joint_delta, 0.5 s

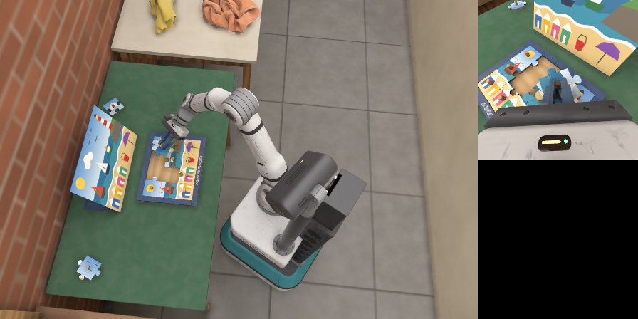R joints 7 27 116 -111 -56 -134, 570 108 91, 20 76 -62, 97 -24 1, 10. Torso joints 349. Base. Camera -77 502 1560, 21 -33 -92, -82 -57 1

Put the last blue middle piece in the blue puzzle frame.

R437515527427417409490 B500500500
